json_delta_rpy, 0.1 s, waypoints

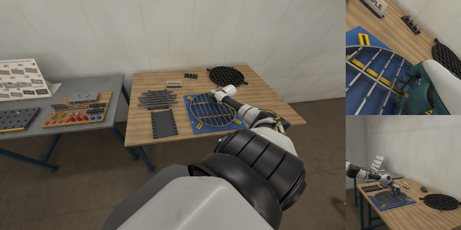R 373 -683 48, 5 -2 -100, 87 -49 6, 10, tips 15 35 124, 24 60 125, 7 60 126, -10 43 56, -22 42 50. Base. Head -38 52. Camera 49 -53 699, 48 -38 -79, -62 -79 0

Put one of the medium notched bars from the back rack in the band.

{"arm": {"position": {"x": 14.0, "y": 1.7, "z": 20.0}, "rotation": {"roll": -0.6, "pitch": 0.4, "yaw": 0.2}, "grip": 0.12, "thumb": {"thumb_x": 0.0, "thumb_y": -0.4, "thumb_z": 0.2}, "index": {"index_x": 0.1, "index_y": 0.9, "index_z": 0.2}, "middle": {"middle_x": 0.1, "middle_y": 0.2, "middle_z": 0.3}, "ring": {"ring_x": 0.0, "ring_y": -2.0, "ring_z": 3.0}, "little": {"little_x": 0.0, "little_y": -2.0, "little_z": 3.0}}, "base": {"forward": -0.1, "left": 0.2, "turn_left": 0.0}, "head": {"pan": 0.2, "tilt": 0.0}}
